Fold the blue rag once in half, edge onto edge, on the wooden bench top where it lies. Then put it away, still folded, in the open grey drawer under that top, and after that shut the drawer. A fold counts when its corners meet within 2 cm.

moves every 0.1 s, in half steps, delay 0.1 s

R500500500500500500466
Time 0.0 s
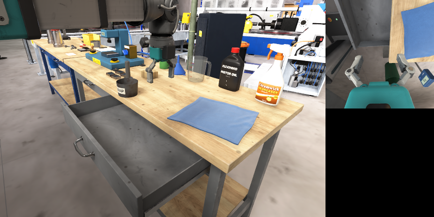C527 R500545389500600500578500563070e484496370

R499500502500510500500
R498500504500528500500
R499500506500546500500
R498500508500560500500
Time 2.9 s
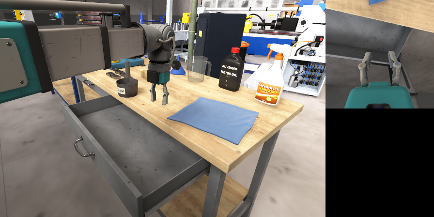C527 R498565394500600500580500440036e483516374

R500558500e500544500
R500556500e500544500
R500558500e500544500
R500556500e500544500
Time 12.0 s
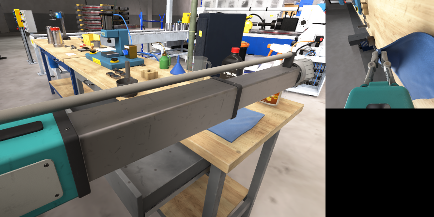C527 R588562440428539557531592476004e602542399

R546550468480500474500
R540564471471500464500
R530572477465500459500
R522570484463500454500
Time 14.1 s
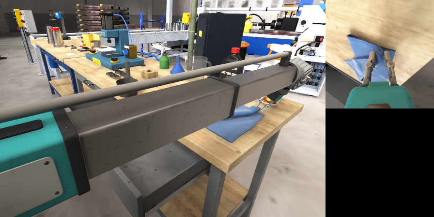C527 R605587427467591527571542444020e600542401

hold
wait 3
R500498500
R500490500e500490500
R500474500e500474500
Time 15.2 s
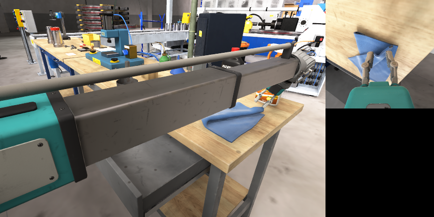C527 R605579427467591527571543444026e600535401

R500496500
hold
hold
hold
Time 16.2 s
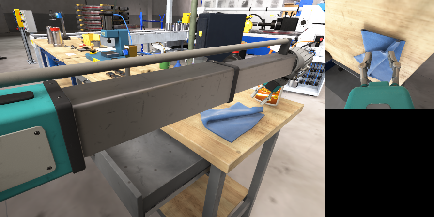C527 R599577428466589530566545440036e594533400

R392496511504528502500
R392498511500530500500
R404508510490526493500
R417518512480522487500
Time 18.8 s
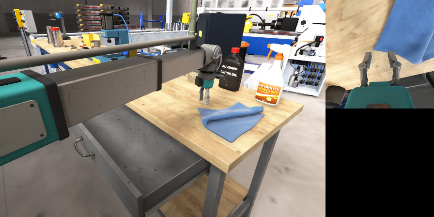C527 R546582435500600500528500404036e530533417

R500506500
R500506500
R500508500
R500508500
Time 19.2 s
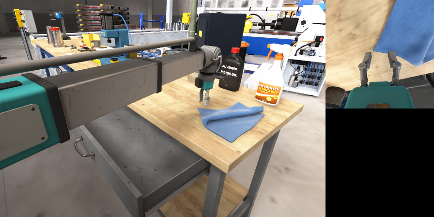C527 R546584435500600500528500404036e530535417

R500508500
R500508500
R500508500
R500510500
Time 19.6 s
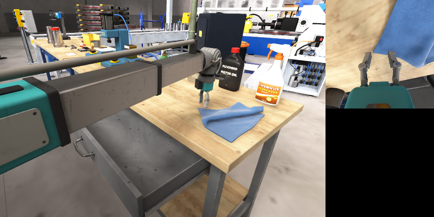C527 R546585435500600500528500404036e530537417

R500510500
R500510500
R500510500
R500510500
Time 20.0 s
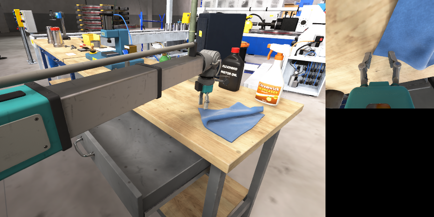C527 R546588435500600500528500404036e530539417

R500510500
R500510500
R500510500
R500510500
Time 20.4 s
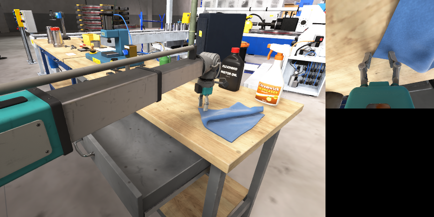C527 R546590435500600500528500404036e530541417

R500508500
R500508500
R500500500
hold
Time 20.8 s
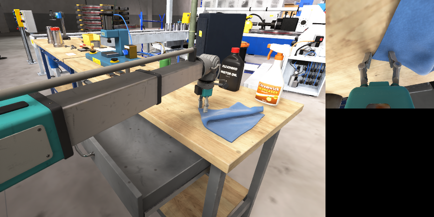C527 R546591435500600500528500404037e530543417

hold
hold
hold
R500498496505500487490
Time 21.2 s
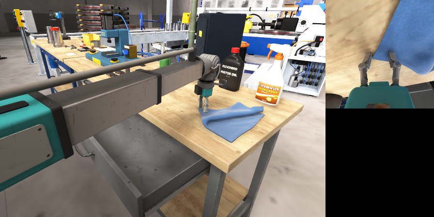C527 R546591435500600499528500404036e530543417

R501498489508500477490
R500496487509500480490
R501498489505500487490
R500498491502500492490
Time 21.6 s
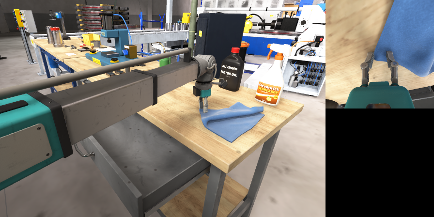C527 R547591433512599504528500404026e524543413

R501498494502500496490
R500498496501500498491
R501500498500500500493
R500500500500500500495
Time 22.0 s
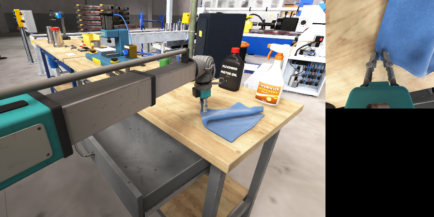C527 R547591432515599505528500404010e523542411

hold
hold
hold
R499500502500500500490
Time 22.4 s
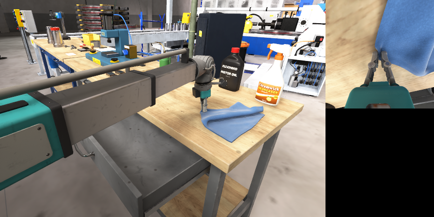C527 R547591432515599505528500404005e523542411

hold
hold
hold
hold
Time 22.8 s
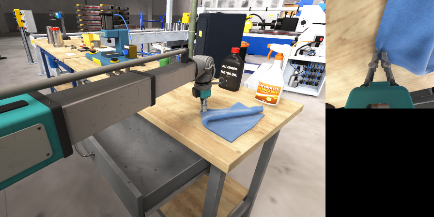C527 R547591432515599505528500404004e523542411

R501498498524500510500
R503490495547500518500
R505484491549500519500
R504482493539498516500
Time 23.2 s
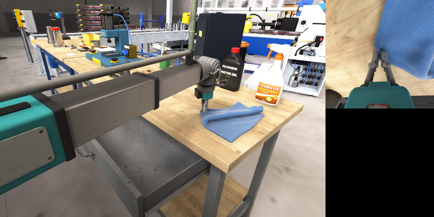C527 R547589431507597525527522406004e525542403

R504482493533498515500
R503476490535498516500
R506462480544496519500
R511444467553494524500
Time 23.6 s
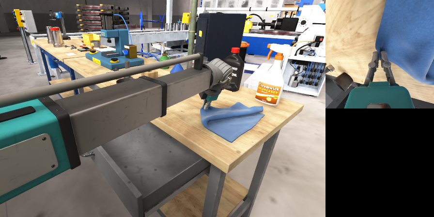C527 R548585429496587549524549416004e530542390

R516434457557494525500
R520432449551494523500
R521436439544494519500
R525442427537494515500
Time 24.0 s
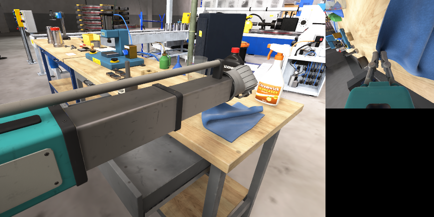C527 R551572419480560577516580442003e539542370

R523454422529496509500
R520470420520498506500
R512496430502500501500
R509520439488500496500
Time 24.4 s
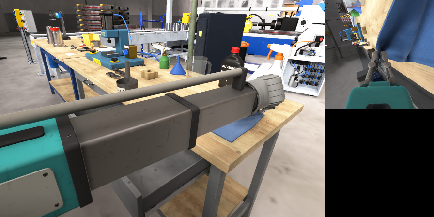C527 R556564403475544586512590458003e546542350

R505538448474500493500
R502546454468500492500
R503542463471500491500
R503532477477500492500
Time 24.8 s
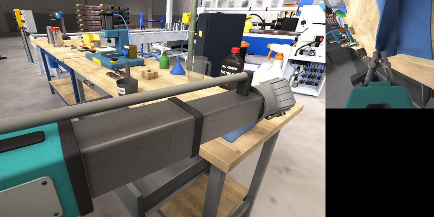C527 R557572392478560577516580442003e545542343

R503518490486500497500
R501508498494500499500
R500502500
hold
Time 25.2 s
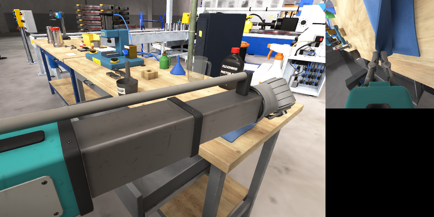C527 R557575390480567572518575436003e545542343

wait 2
R500504500
R500518500e500518500
R500534500e500534500
R500546500e499542502
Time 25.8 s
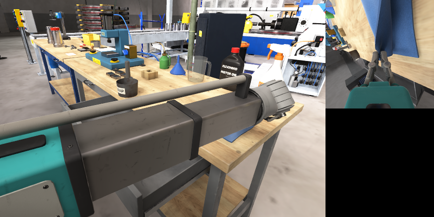C527 R557577390480567572518575436003e545544343

R500544500e500544500
R500534500e500534500
R500518500e500518500
hold
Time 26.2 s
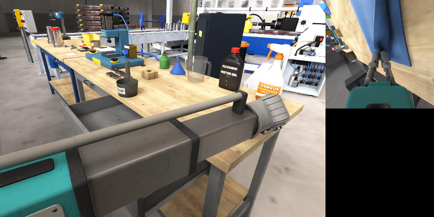C527 R557586390480566572518575436003e545553343

hold
R507498483
R513500466
R516500461
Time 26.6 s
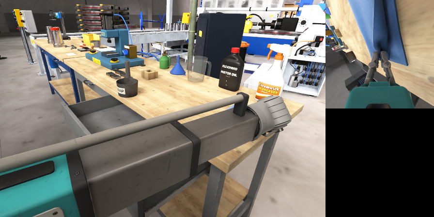C527 R558586387480566572518575436003e546553342

R512500468
R509500478
R506500489498500499514
R502500496498500499513
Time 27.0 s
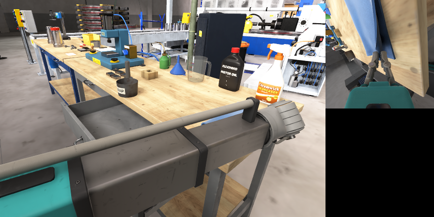C527 R561586381480566572518575436003e548553336

hold
hold
hold
hold
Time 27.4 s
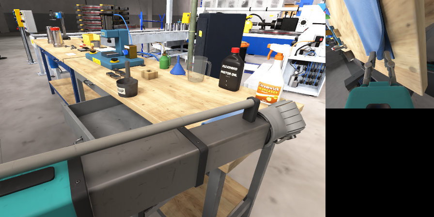C527 R561586381480567572518574436016e548553335

R505498487502500501500
R508494472506500501504
R511490458508500502500
R514488453508500502507
R513488459508500502500
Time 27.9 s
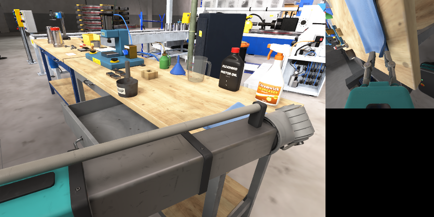C527 R562585376479564574518577438020e549553330

R509488471508500502500
R504492484
hold
hold
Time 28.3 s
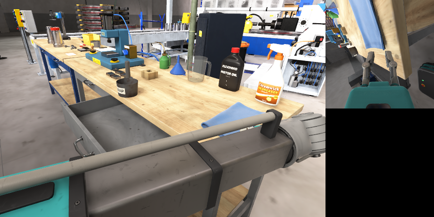C527 R564583369479560577517580443024e551553322

hold
R499494502
R500482500e502482501
R500464500e503466499
R500450500e503458499
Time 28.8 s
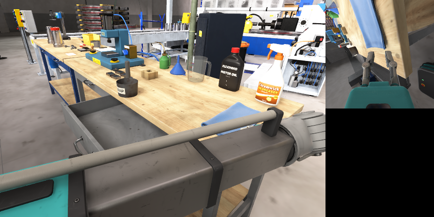C527 R564581369479560577517580442024e551552322

R500444500e504454497
R500446500e502456496
R500452500e502456501
R499464502e501462503
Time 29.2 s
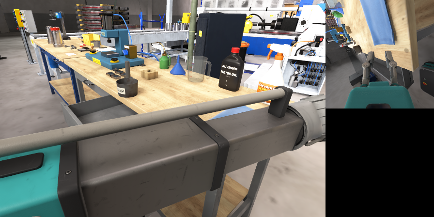C527 R564571369478559578516581443024e552542322

hold
hold
hold
hold
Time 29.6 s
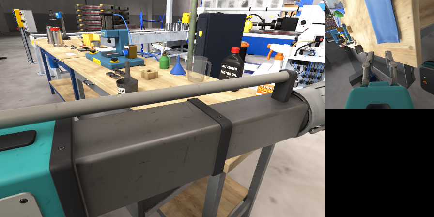C527 R564566369479560577517580442024e551537322

R499502502499502502516
R502514517488512505500
R505528534476526508500
R505540546466540509500
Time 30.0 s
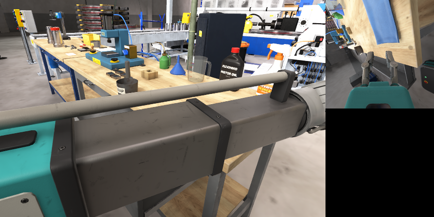C527 R564567370480562576513578439029e551537324

R503548549458550512500
R499548545455554512500
R491546538452556513500
R482540529452556513500
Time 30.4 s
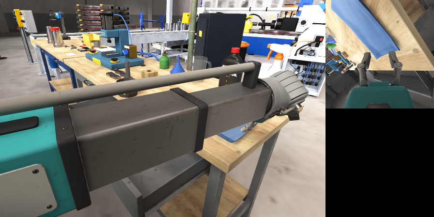C527 R565575379495579561488560421040e544537340

R475534525455554512500
R466528522455554512500
R460520520455552512500
R463510514463544510500
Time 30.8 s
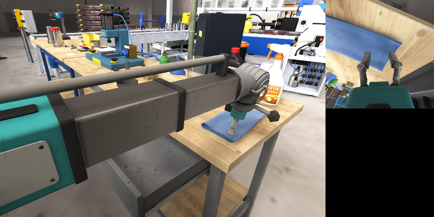C527 R560584386506596526445525420040e536537359

R472504510473532508500
R484502505486518506500
R495502502
R498500499500500500500
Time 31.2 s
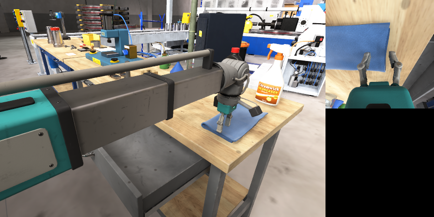C527 R554586388504600504426505433040e532537371

hold
hold
hold
R500500500
R500502500
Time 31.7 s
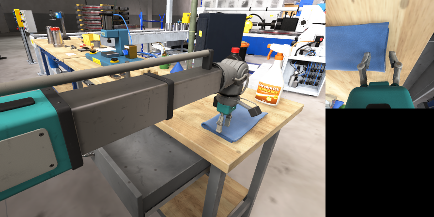C527 R554586388504600504426505433040e532537371

R500504500
R500506500
R500506500
R500508500
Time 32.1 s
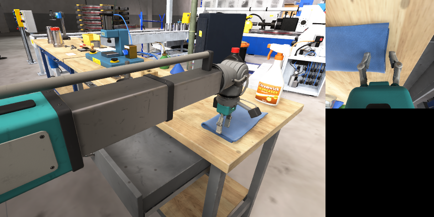C527 R554587388504600504426505433040e532538371

R500508500
R500508500
R500508500
R500510500
